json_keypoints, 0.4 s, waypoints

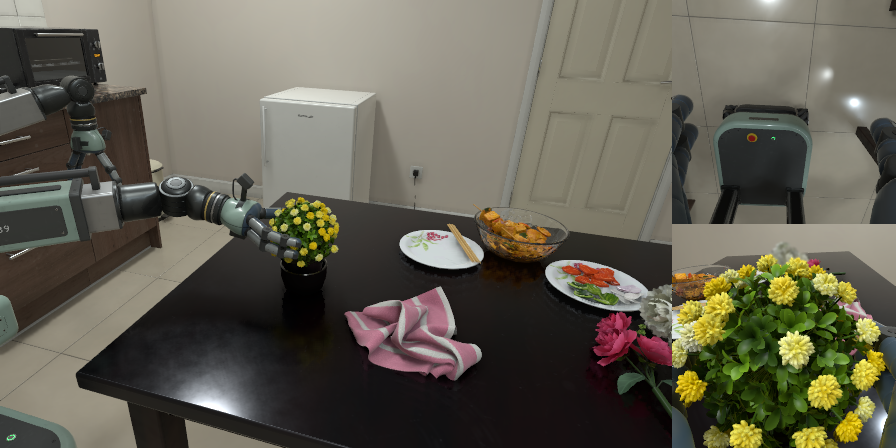R 369 -751 122, 9 -98 -18, -100 -9 0, 119, tips 0 -74 145, 12 61 148, -12 63 147. L 586 -80 61, 0 0 -100, 0 -100 0, 126, tips 0 75 145, 12 -74 147, -12 -74 147. Camera -311 -1002 469, 88 24 -41, 28 -96 4
{"right": {"points": [357.5, -633.7, 143.8, 437.8, -744.5, 122.0, 299.6, -757.7, 121.8], "thumb": [0.0, -74.0, 145.3], "index": [11.5, 61.2, 147.5], "middle": [-11.5, 62.6, 147.1]}, "left": {"points": [585.7, -80.3, 180.8, 585.7, -153.2, 60.7, 585.7, -7.1, 61.0], "thumb": [0.0, 75.2, 145.4], "index": [11.5, -74.1, 146.5], "middle": [-11.5, -74.1, 146.5]}}

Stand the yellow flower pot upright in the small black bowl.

{"right": {"points": [357.0, -633.5, 132.9, 430.0, -745.1, 111.0, 306.5, -756.9, 110.9], "thumb": [0.0, -63.4, 148.7], "index": [11.5, 53.2, 148.3], "middle": [-11.5, 50.3, 149.0]}, "left": {"points": [585.7, -80.5, 180.8, 585.6, -153.4, 60.8, 585.7, -7.3, 60.9]}}
